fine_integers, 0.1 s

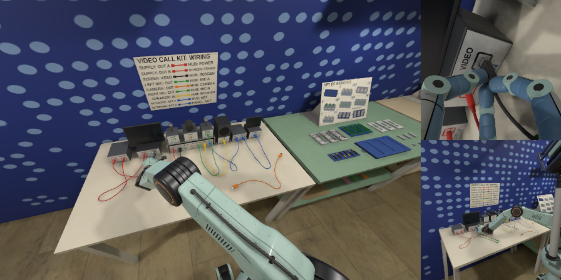R 679 402 39, 91 1 -41, -41 9 -91, 5, tips 0 -13 146, 2 5 141, -12 1 143. Base. Head -14 44. Camera 51 190 731, 70 -17 -69, -24 -97 0
67947,40171,3886,-14365,15573,-9142,495,0,-1321,14628,224,530,14061,-1243,92,14256,0,0,0,-2443,7670

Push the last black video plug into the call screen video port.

68318,39818,3943,-14288,15625,-9235,0,0,-1263,14642,-559,120,13570,214,123,13668,4,5,0,-2437,7673
